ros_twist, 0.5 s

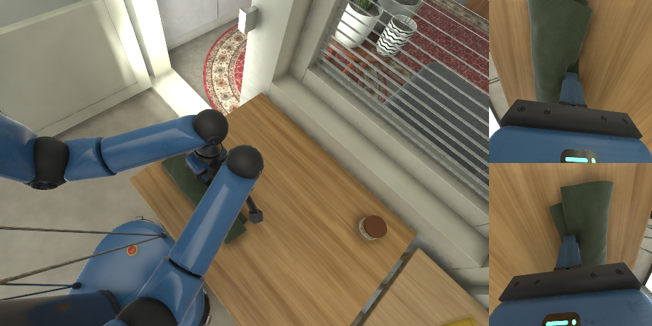R 431 -66 18, -14 0 -99, -99 0 14, 0. L 430 42 19, -13 0 -99, 99 0 -13, 0. Base. Camera 293 -200 679, 35 27 -90, 76 -65 9

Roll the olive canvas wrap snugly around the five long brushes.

right_twist: {linear: {x: -0.001, y: 0.000, z: -0.003}, angular: {x: 0.00, y: 0.00, z: 0.00}}
right_gripper: {position: 0.000}
left_twist: {linear: {x: -0.001, y: 0.001, z: -0.005}, angular: {x: 0.00, y: 0.00, z: 0.00}}
left_gripper: {position: 0.000}
cmd_vel: {linear: {x: 0.000, y: 0.000}, angular: {z: 0.000}}
